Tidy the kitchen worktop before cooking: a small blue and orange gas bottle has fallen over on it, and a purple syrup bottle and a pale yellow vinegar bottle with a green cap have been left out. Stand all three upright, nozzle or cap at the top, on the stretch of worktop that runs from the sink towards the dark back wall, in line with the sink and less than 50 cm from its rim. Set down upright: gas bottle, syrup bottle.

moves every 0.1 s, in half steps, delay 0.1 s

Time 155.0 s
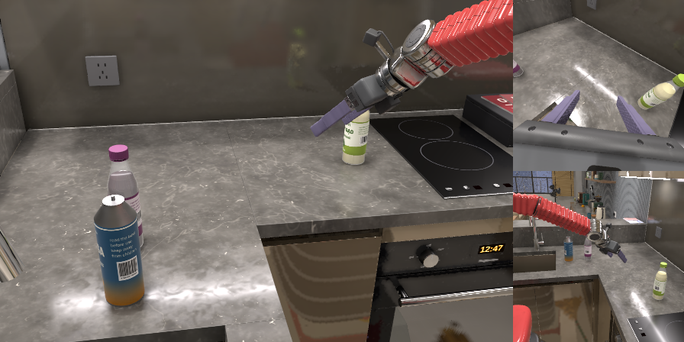C527 R545600515453571553575500566089

R576502570500526500500
R574506570500526498500
R572508568502526498500
R566510568502524500500
R558512568500520500500
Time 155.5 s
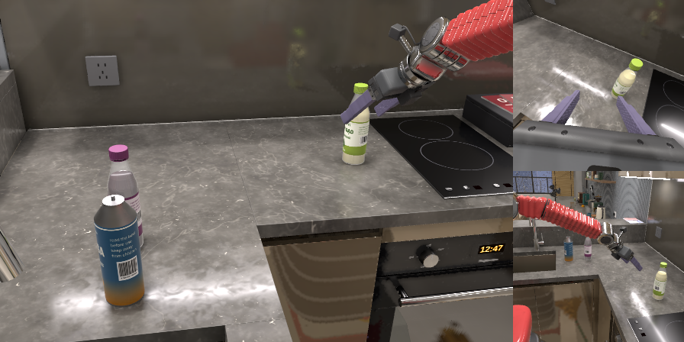C527 R562601531465571561587500549089

R542514564500516498500
R528514556502514498500
R514514546502510500500
R508512538
R502508528
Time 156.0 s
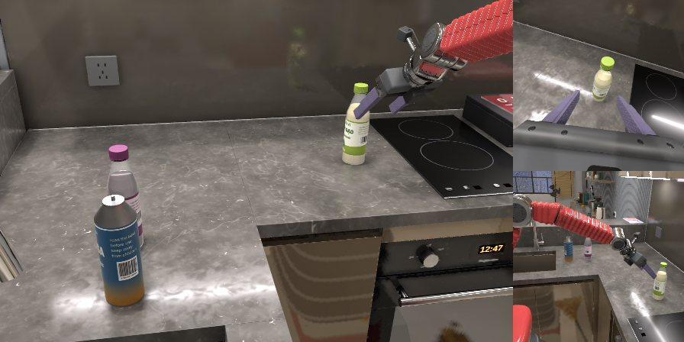C527 R573605547474571565593500537089

R500506516
R500502506
R500498502
hold
hold
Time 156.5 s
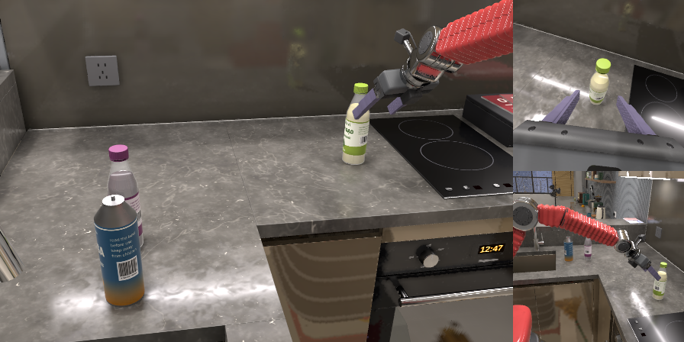C527 R573607552474571566593500536089

R500502502
R498506506
R496512512
R492516516
R490526522
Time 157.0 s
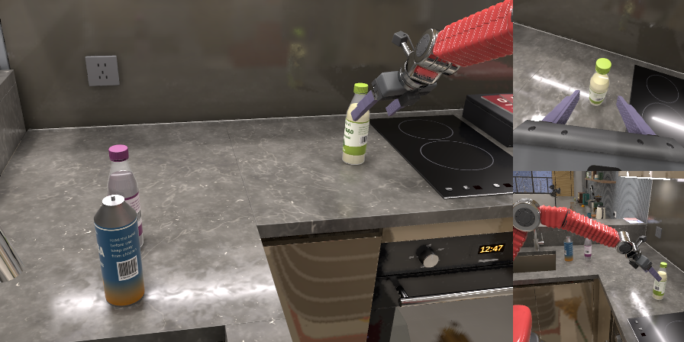C527 R572609554474571566593500536089

R490532530
R488536534
R488538536
R486536532
R488534530
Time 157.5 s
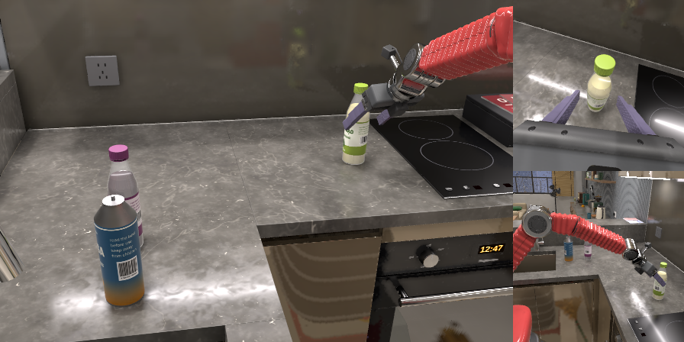C527 R569619562474571566593500536089

R490528524
R492522520
R492516516
R494514512
R496508508
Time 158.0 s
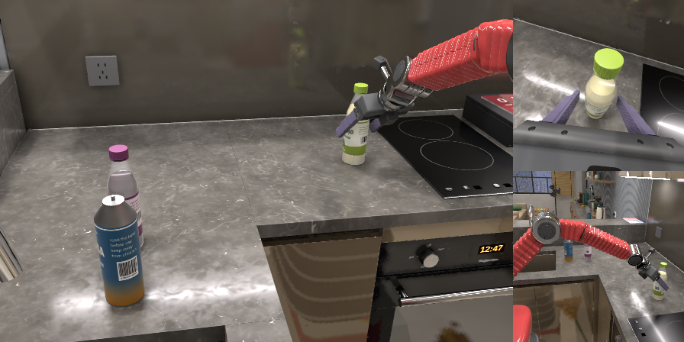C527 R567626568474571566593500536089

R498504504
R500502502
hold
hold
R500498498500502500460
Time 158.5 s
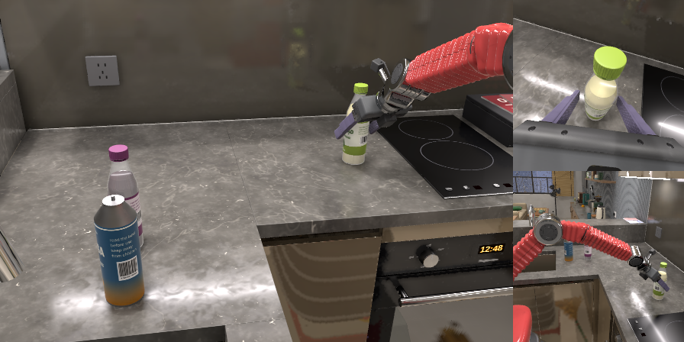C527 R566628569474571566593500536089

R500498498500502500460
R500496498500500500460
R500496500
R500498500500500500460
R500498500500500500460
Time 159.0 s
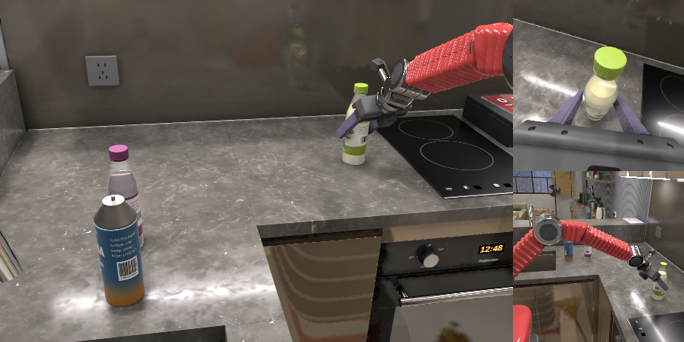C527 R566627569475571566593500536070

R500498498500500500460
R500496498500500500490
R500496498500500500490
R500496498500500500490
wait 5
R500494498
R502492498
R500484498
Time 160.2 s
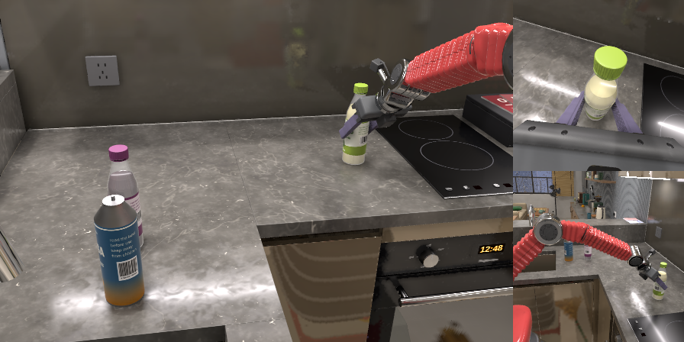C527 R566628569475571566593500536059

R500476500
R500474498
R500474496
R500478496
R498484498
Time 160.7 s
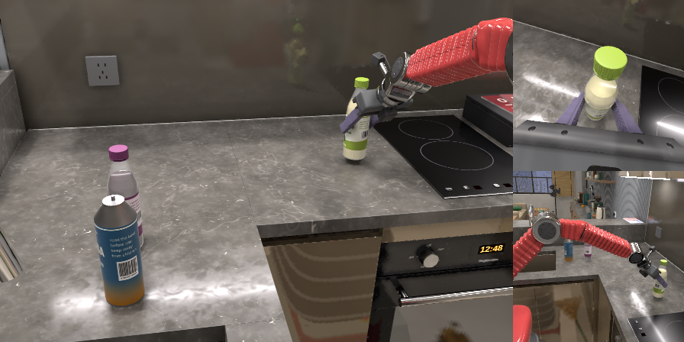C527 R566623568475571566593500536059

hold
R500492498
hold
hold
R496494498
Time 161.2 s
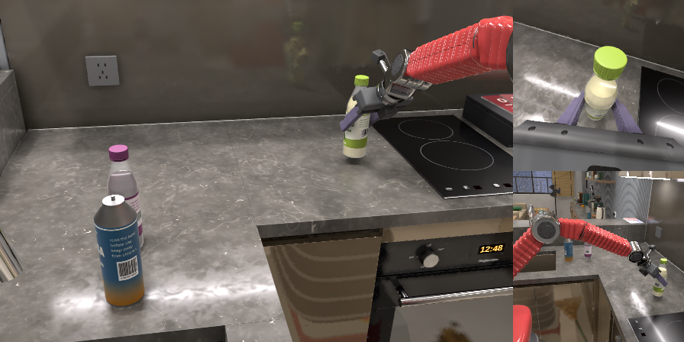C527 R566622568475571566593500536059

R492494496
R486492494
R482490492
R474490490
R468492486500498500500
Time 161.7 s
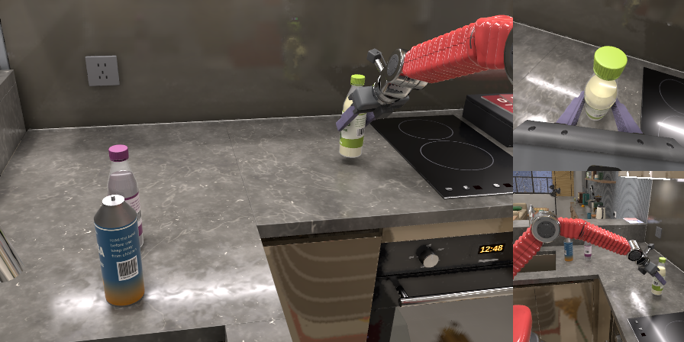C527 R562621567475571566593500536059

R462492484500496500500
R456492482
R450492478500494500500
R448490476502494500500
R444486476502492502500
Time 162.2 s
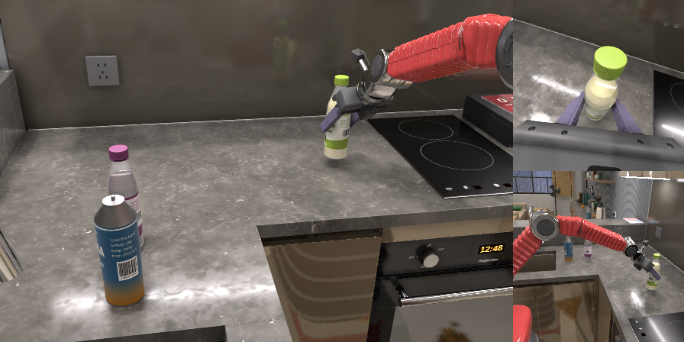C527 R551621563473571565592500539059

R440486474500492502500
R440488474500490500500
R438490472500490500500
R438490472500488500500
R438492472500488500500
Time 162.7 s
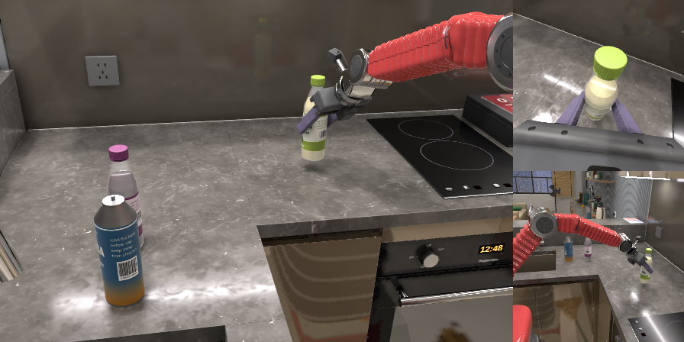C527 R534619555467571562588500548059

R436492470500488500500
R436492470500488500500
R434490470500486502500
R436494470500486502500
R438494468502486500500
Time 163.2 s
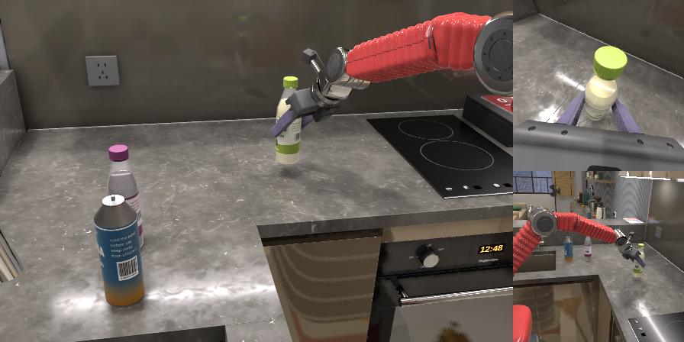C527 R518618549460571558582500557059

R440494468502486500500
R438494468500484502500
R438494468500484500500
R436492470500484500500
R436494470500484500500
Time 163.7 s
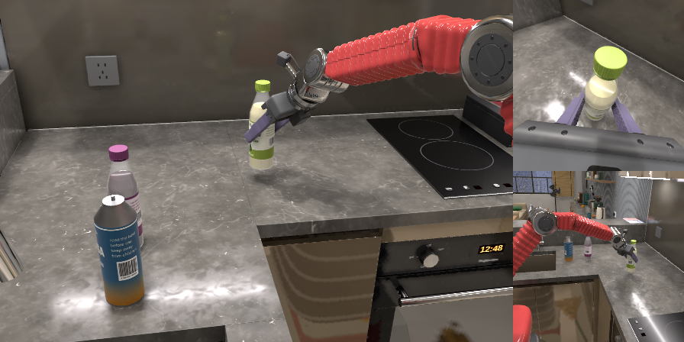C527 R501618540453571552574499567059

R438496468500484502500
R438494466500484502500
R438494466500484500500
R438494466500482500500
R440494468500482502500
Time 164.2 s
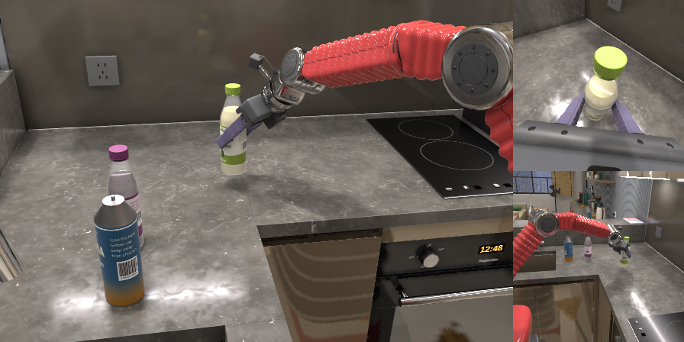C527 R483618531445571544562500579059

R440494468500482502500
R438496470502482500500
R436496470502482500500
R436496468500482502500
R440500468500482502500
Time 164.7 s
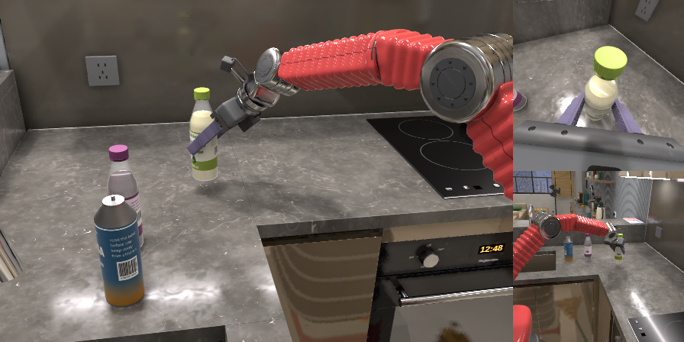C527 R468618524439571535549499587059

R440500468500480502500
R440498466500480500500
R440496466500482500500
R438498466500482502500
R440500468500480502500
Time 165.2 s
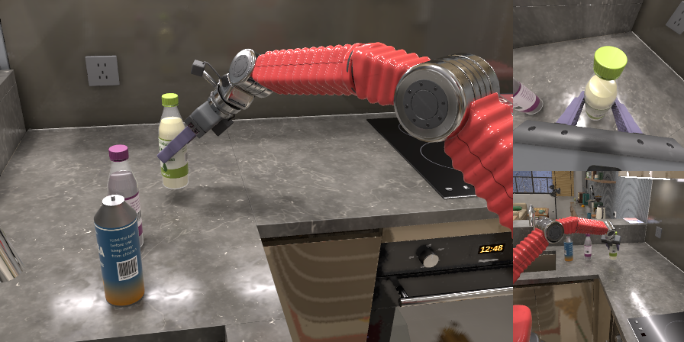C527 R451619515434571524534500594059

R442500470500480502500
R444500470500482502500
R450502472500486500500
R456504476500488500500
R462506480502492502500
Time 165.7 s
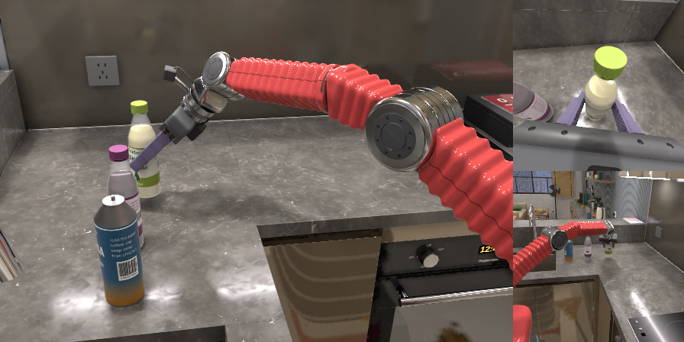C527 R437621508431571513518500598059

R470508486
R478504490500498502500
R486506494
R494506498
R498500498
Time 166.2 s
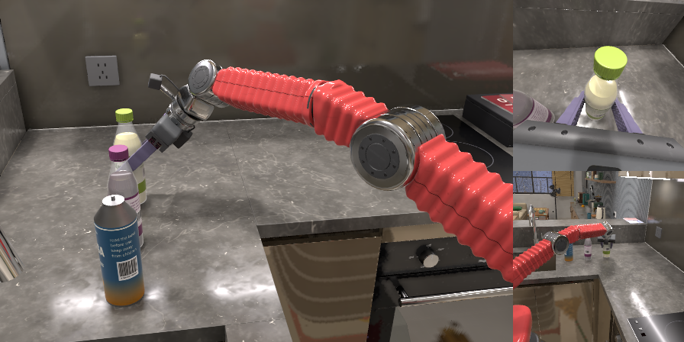C527 R430624505430571511515500599059

hold
R500494498
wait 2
R500496500
R500498500
R500502500
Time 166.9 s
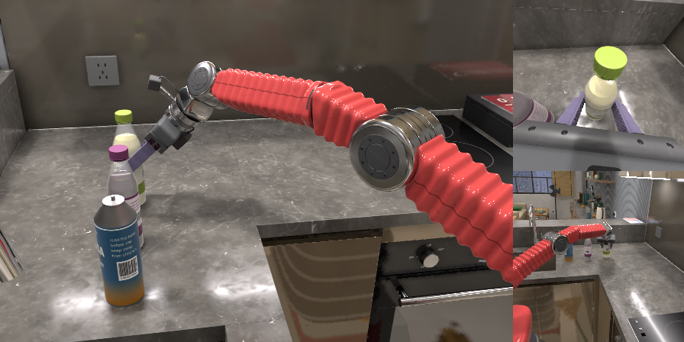C527 R430624505430571511515500599059

R502506498
R502508498
R500506500
R500504500
hold
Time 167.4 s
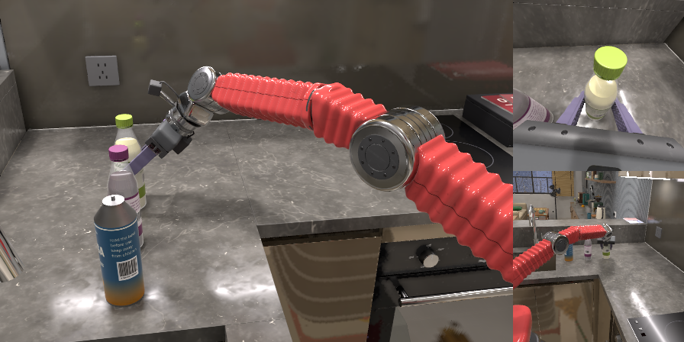C527 R430627505430571511515500599059

R500498498
hold
hold
R500500500500500500533
hold
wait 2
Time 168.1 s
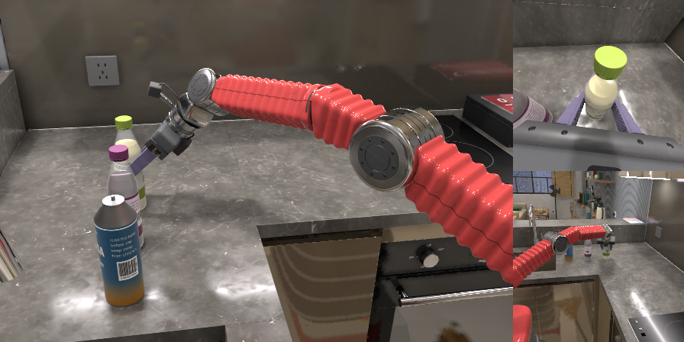C527 R430628505430571511515500599059

hold
hold
hold
hold
hold
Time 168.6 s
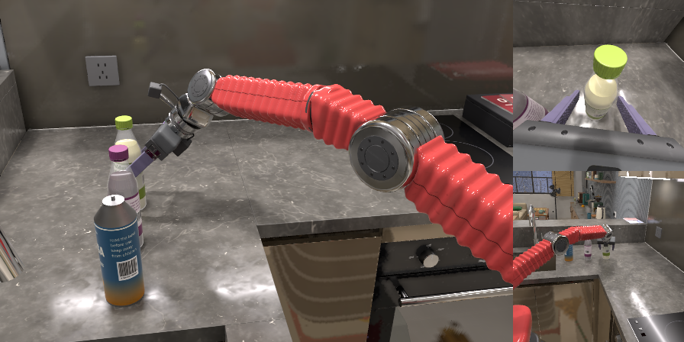C527 R430628505430571511515500599092

hold
R504496498
R508492496
R516482496
R524470496
R536460494
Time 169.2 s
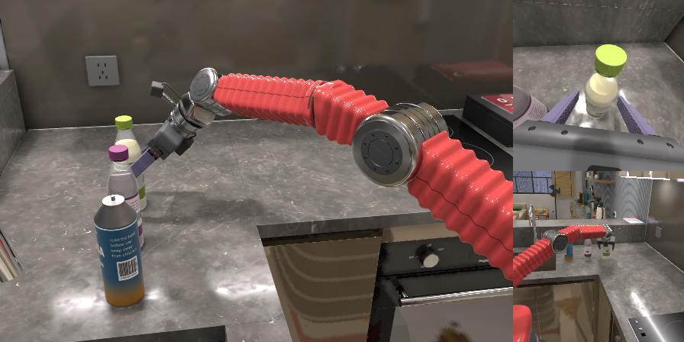C527 R432627504430571511515500599092

R548454492
R560448492
R568442494
R572436494
R574436492
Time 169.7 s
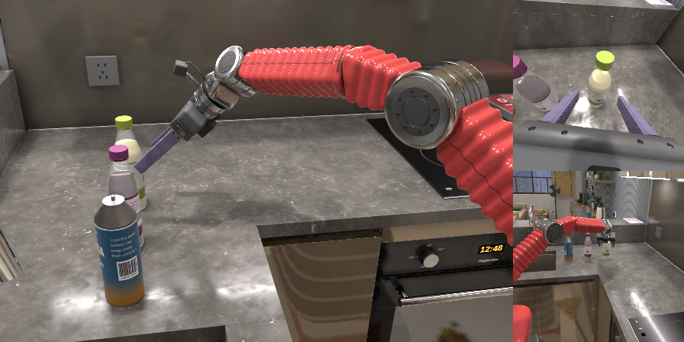C527 R445615503430570511515500599092

R576440492500500498514
R576446494
R572452496498500498526
R562460496
R552468498500500500533
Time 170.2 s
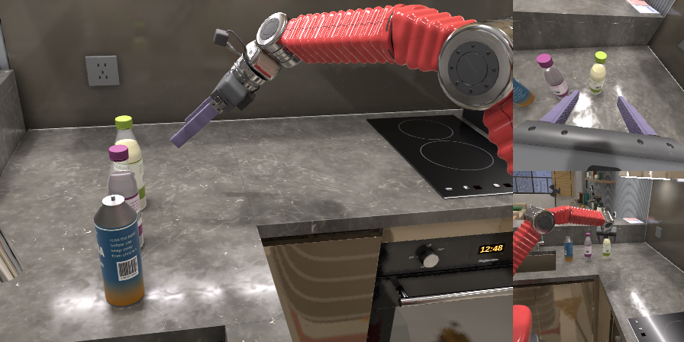C527 R465600502430570511516500599092

R542476498
R532484500500500498536
R520490500
R512492500
hold
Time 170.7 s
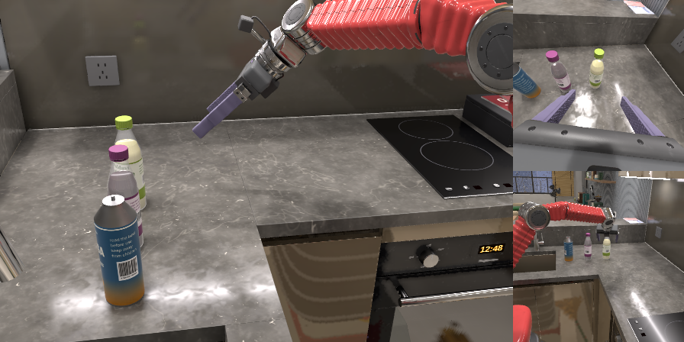C527 R475595502430571511516500599113

hold
hold
hold
hold
hold
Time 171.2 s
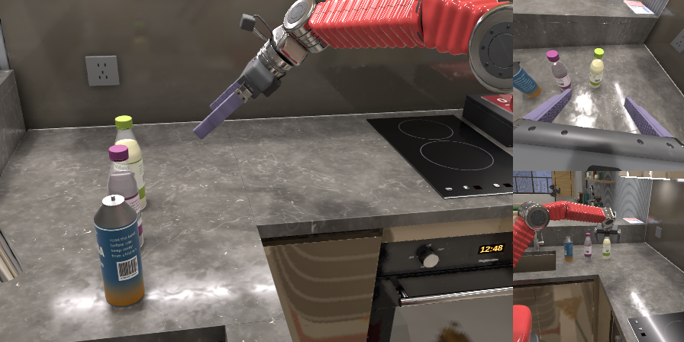C527 R475594502430571511516500599128

hold
hold
hold
hold
hold
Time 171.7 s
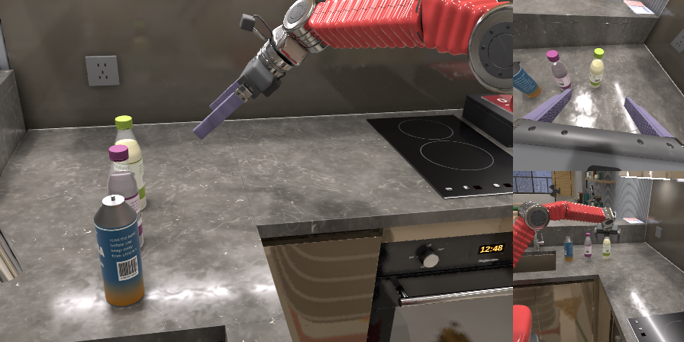C527 R475594502430571511516500599128

done
